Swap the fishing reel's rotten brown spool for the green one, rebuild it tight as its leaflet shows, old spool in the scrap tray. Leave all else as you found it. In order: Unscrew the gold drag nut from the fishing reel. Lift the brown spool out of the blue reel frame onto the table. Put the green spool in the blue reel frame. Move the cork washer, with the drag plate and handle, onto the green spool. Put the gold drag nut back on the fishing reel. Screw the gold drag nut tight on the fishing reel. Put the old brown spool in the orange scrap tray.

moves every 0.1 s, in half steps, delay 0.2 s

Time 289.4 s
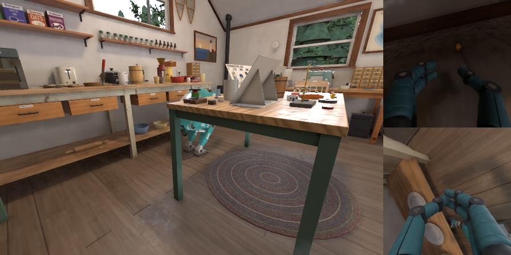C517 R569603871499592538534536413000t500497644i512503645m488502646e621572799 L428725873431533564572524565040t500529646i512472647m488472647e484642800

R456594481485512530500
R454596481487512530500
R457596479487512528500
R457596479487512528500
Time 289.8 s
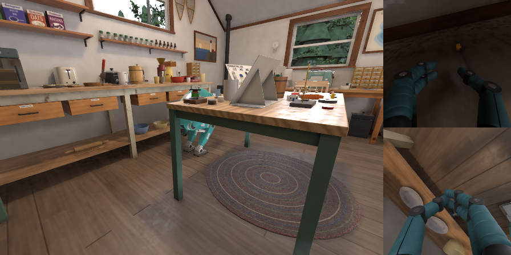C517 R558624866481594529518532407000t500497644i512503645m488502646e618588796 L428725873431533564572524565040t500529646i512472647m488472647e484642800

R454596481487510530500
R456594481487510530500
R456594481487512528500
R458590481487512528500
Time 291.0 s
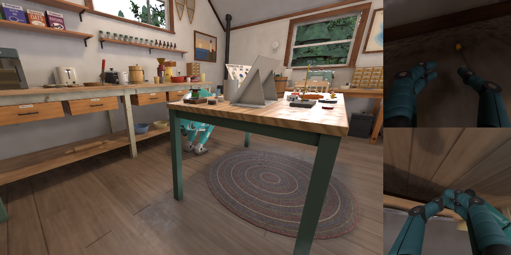C517 R537673856440578517486510402000t500497644i512503645m488502646e604619780 L428725873431533564572524565040t500529646i512472647m488472647e484642800

B504505500
B510513500
L500502500 B516521500
B520526500
B520526500
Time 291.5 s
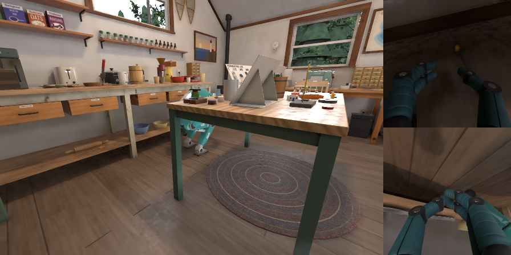C517 R536673859440578517486510402000t500497644i512503645m488502646e603619783 L428725876431533564572524565040t500529646i512472647m488472647e483642803

B517522500
B511514500
hold
hold
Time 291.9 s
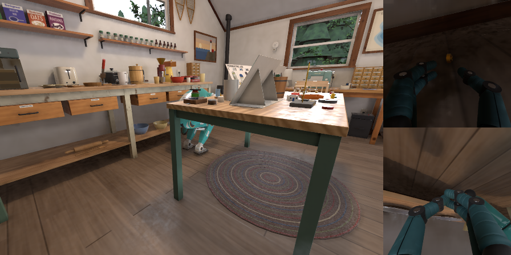C517 R534673873440578517486510402000t500497644i512503645m488502646e601619796 L425725889431533564572524565040t500529646i512472647m488472647e481642816

hold
hold
hold
hold
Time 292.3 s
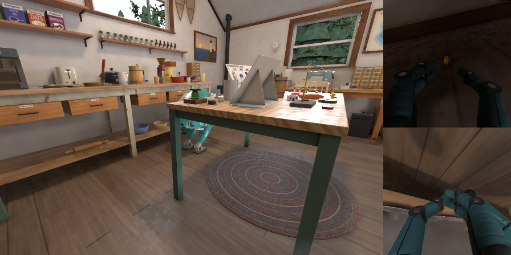C517 R534673874440578517486510402000t500497644i512503645m488502646e600619798 L425725891431533564572524565040t500529646i512472647m488472647e480642818

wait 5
L500498502
L499494508502500500500
L496490512504500501500e513502508
L496488515506502503500e522502514
L497490516506502503500e522500514
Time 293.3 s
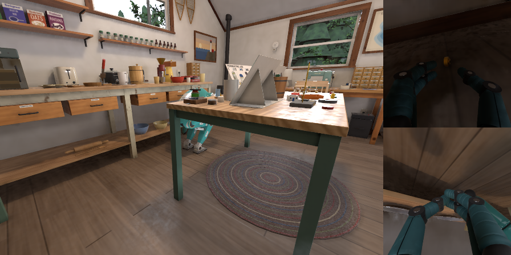C517 R534673874440578517486510402000t500497644i512503645m488502646e601619798 L425725891431533564572524566040t500529646i512472647m488472647e480642818

L496490512e524502512
L495494505e528502513
L498502498498500500500e528500513
L499506492496500499500e526500512
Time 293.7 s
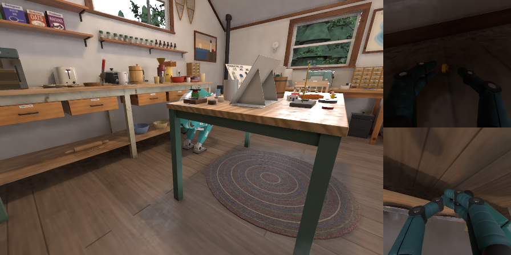C517 R534673874440578517486510402000t500497644i512503645m488502646e601619798 L424722894431530566572523566040t500529646i512472647m488472647e487642822

L502510488496498499500e524498512
L504512486494498497500e521500509
L504512488494500497500e515500504
L502508490e510500504
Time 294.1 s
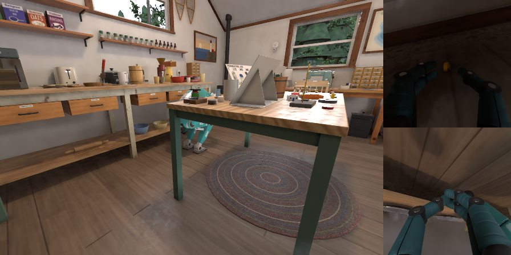C517 R534673874440578517486510402000t500497644i512503645m488502646e600619798 L424723893430531565572524566040t500529646i512472647m488472647e491642824

Le504498501
hold
L500500500
hold
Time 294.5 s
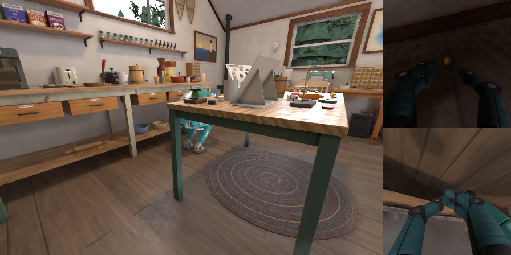C517 R534673874440578517486510402000t500497644i512503645m488502646e601619798 L424725891431534564572524565040t500529646i512472647m488472647e493642824

hold
L498502502
L493504505498498500500
L491504509
L490506511498500498500
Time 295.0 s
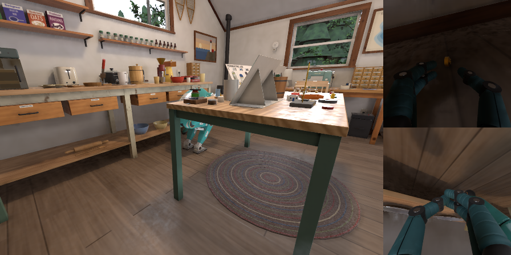C517 R534673874440578517486510402000t500497644i512503645m488502646e601619798 L424726891431534564572524565040t500529646i512472647m488472647e493642825

L489506508
L489506508
L490504511
L491506509
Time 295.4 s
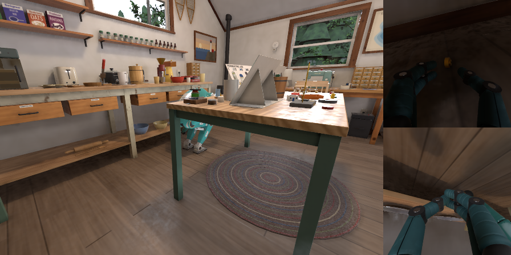C517 R534673874440578517486510402000t500497644i512503645m488502646e601619798 L422727893431535563572524565040t500529646i512472647m488472647e490642827

L491506509
L491506509498500498500
L493502507
hold
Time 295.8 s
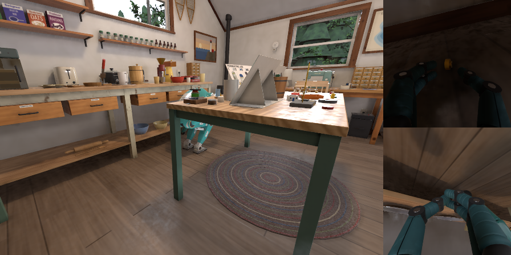C517 R534673874440578517486510402000t500497644i512503645m488502646e600619798 L420728895431535563572524565040t500529646i512472647m488472647e487642831

hold
L498502502
L493502505
L491502509
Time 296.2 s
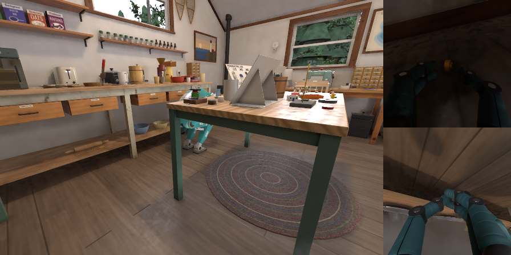C517 R534673874440578517486510402000t500497644i512503645m488502646e600619798 L419728896431536563572524565040t500529646i512472647m488472647e486642832

L493502509
L493502507
L493500507
L495500503
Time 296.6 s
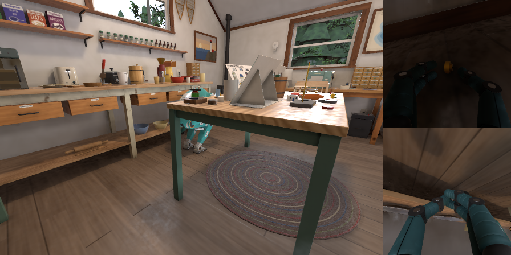C517 R534673874440578517486510402000t500497644i512503645m488502646e601619798 L417729897431536563572524565040t500529646i512472647m488472647e483642834

hold
hold
hold
L497500504
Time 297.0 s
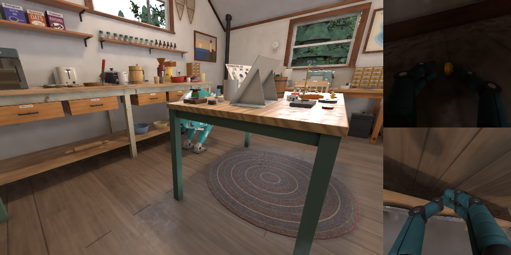C517 R534673874440578517486510402000t500497644i512503645m488502646e601619798 L416729898431536563572524565040t500529646i512472647m488472647e482641836

L495500505
L495498505500500500500
hold
hold
L498492502
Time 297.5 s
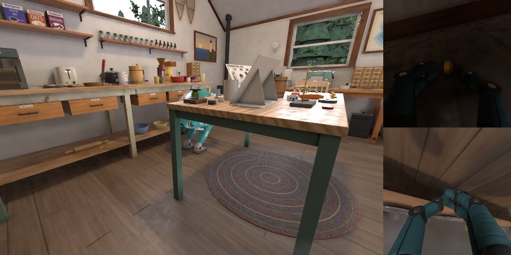C517 R534673874440578517486510402000t500497644i512503645m488502646e601619798 L417730898431537562572524565040t500529646i512472647m488472647e481641836

L503490496
L509494491
L514500490
L507498495
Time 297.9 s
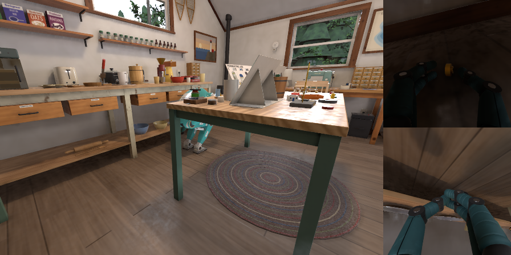C517 R534673874440578517486510402000t500497644i512503645m488502646e600619798 L417728897431537563572524565040t500529646i512472647m488472647e483642834

hold
hold
hold
hold
L500498498505498497500
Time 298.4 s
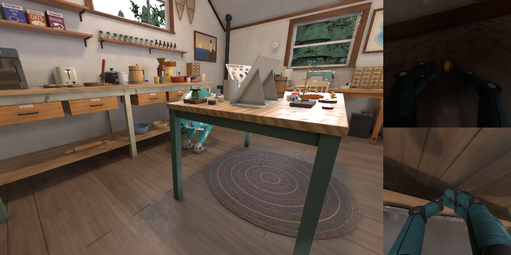C517 R534673874440578517486510402000t500497644i512503645m488502646e600619798 L418728896431537563572524565040t500529646i512472647m488472647e485642832

L500496498509494491500
L501496496516492488500
L501496496520492487500
L501494496521492485500
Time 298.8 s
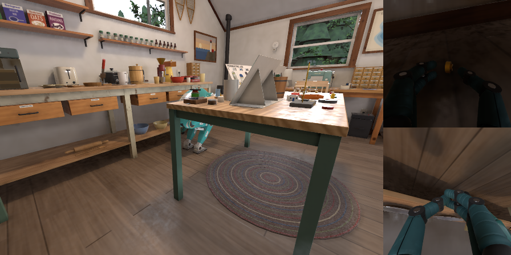C517 R534673874440578517486510402000t500497644i512503645m488502646e600619798 L418727896431536563571518568040t500529646i512472647m488472647e486642831

L501494496520490487500t500503500i500496500m500496500
L501496496516492488500t500512500i500488500m500488500
L500496500511496492500t500520500i500480500m500480500
Lt500525500i500474500m500474500
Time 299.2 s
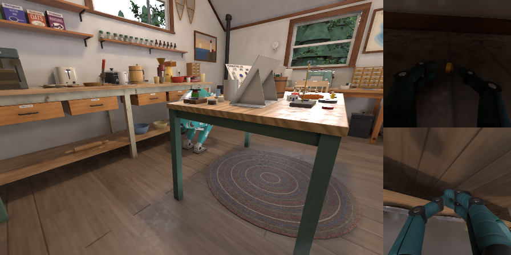C517 R534673874440578517486510402000t500497644i512503645m488502646e600619798 L419726895430533563567500574042t500530646i512471647m488471647e486642830

Lt500526499i500472499m500472499
L507498507502506500500t500529499i500471499m500472499
L512498514502514500500t500520500m500480499
L515498519502520502500t500511500
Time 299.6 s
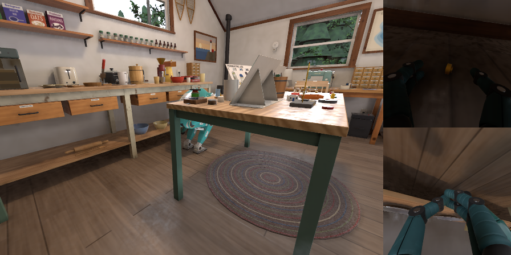C517 R534673874440578517486510402000t500497644i512503645m488502646e601619798 L419726895431533564566495575099t500558646i512442647m488442647e486642830

L519498523502524502500t500503500m500496500
L519498523502524500500t500501500
L517498521502524500500
L515498519502520502500
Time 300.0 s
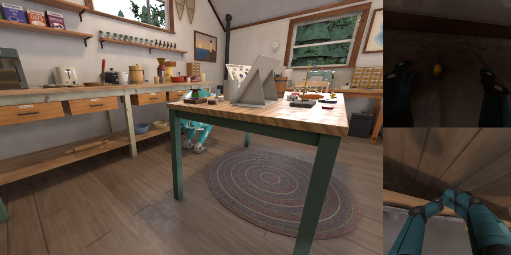C517 R534673874440578517486510402000t500497644i512503645m488502646e600619798 L422725900441531574577495563126t500574646i512426647m488426647e482642829

L510498512502514502500
L507500507502508500500
L502500502
hold
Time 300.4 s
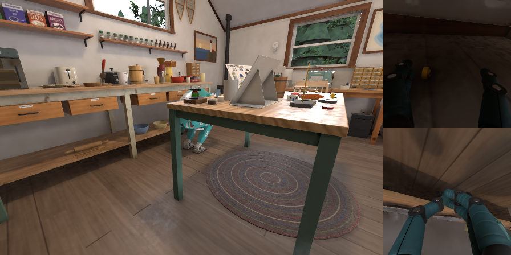C517 R534673874440578517486510402000t500497644i512503645m488502646e600619798 L425725904451530582585495553126t500575646i512426647m488426647e478642829

hold
L502502502495502503500
L503506505493502507500
L507508505493504509500
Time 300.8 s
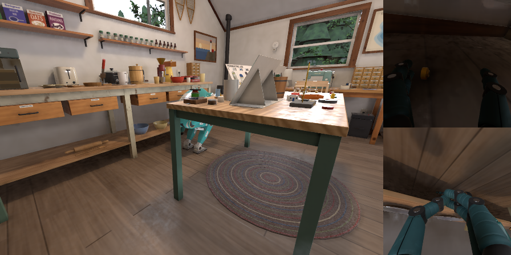C517 R534673874440578517486510402000t500497644i512503645m488502646e600619798 L426725904451530582585495552126t500575646i512426647m488426647e477642829

L509508507490504511500
L509506507493504509500
L507504507
L507502505498500502500
